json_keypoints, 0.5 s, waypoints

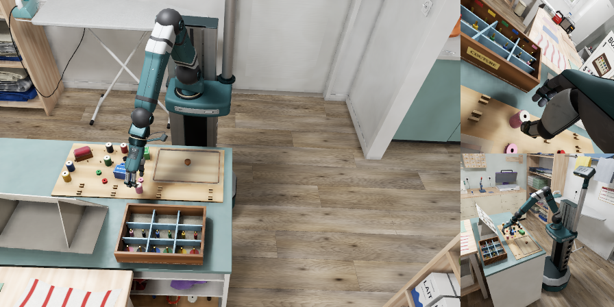R 596 -122 87, 5 -1 -100, 97 -25 5, 41, tips 15 19 124, 21 75 125, 4 75 125. Base. Camera 1401 212 1133, -68 0 -73, -5 100 6
{"arm": {"points": [590.4, -120.5, 206.8, 566.7, -114.3, 85.4, 625.6, -129.5, 88.4], "thumb": [14.7, 19.0, 124.4], "index": [20.7, 74.9, 125.1], "middle": [3.8, 75.0, 125.2]}, "base": [0.0, 0.0, 0.000]}

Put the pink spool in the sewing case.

{"arm": {"points": [588.2, -119.6, 172.9, 564.6, -113.3, 51.5, 623.4, -128.3, 54.5], "thumb": [14.8, 18.7, 124.4], "index": [20.7, 75.0, 125.1], "middle": [3.9, 75.2, 125.1]}, "base": [0.0, 0.0, -0.001]}
